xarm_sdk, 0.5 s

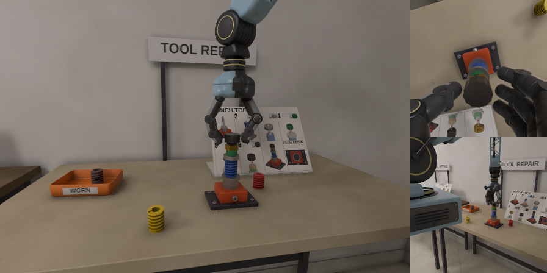R 691 361 1019, 0 0 -100, 0 100 0, 52, tips 0 -39 176, 30 36 178, 0 37 178, -30 36 178. Camera 90 371 1124, 98 11 -18, 11 -99 1
arm.set_servo_cartesian([690.9, 361.1, 1019.4, -179.8, 0.3, 179.8])
arm.set_gripper_position(291)
arm.move_thumb(0.0, -38.7, 176.1)
arm.move_index(30.3, 36.4, 177.9)
arm.move_middle(0.0, 36.7, 178.0)
arm.move_ring(-30.3, 36.0, 178.2)

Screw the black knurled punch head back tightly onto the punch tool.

arm.set_servo_cartesian([691.4, 361.3, 1018.7, -180.0, 0.0, 235.7])
arm.set_gripper_position(289)
arm.move_thumb(0.0, -39.5, 175.6)
arm.move_index(30.3, 36.6, 177.9)
arm.move_middle(0.0, 36.9, 178.0)
arm.move_ring(-30.3, 36.3, 178.3)
